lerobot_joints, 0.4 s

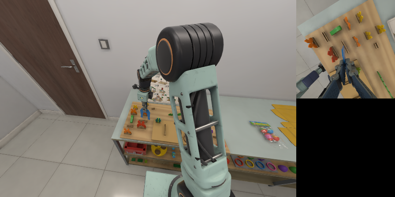R joints -31 28 -5 102 3 49 -52, 469 224 190, 1 1 -100, 97 -24 1, 3. Torso joints 353. Base. Camera 2 145 735, 73 9 -68, 12 -99 0
{"j1.pos": -30.8, "j2.pos": 28.3, "j3.pos": -4.9, "j4.pos": 101.9, "j5.pos": 3.2, "j6.pos": 49.3, "j7.pos": -51.7, "grip.pos": 2, "t1.pos": 353.4, "forward.pos": 0.0, "left.pos": 0.0, "turn_left.pos": 0.0}

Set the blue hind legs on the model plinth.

{"j1.pos": -33.2, "j2.pos": 23.5, "j3.pos": -11.2, "j4.pos": 106.0, "j5.pos": 5.5, "j6.pos": 50.7, "j7.pos": -39.8, "grip.pos": 0, "t1.pos": 353.5, "forward.pos": 0.0, "left.pos": -0.1, "turn_left.pos": 0.0}
